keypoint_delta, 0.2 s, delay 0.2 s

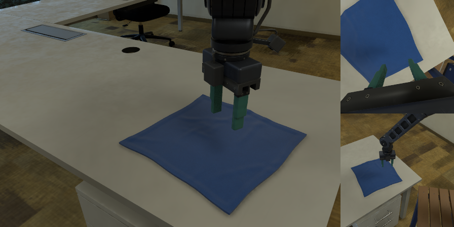R 96 307 481, 0 100 0, 45 0 -89, 59. Camera 441, -2 53 85, 100 4 0

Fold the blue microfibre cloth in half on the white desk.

R562548498495500478506500523
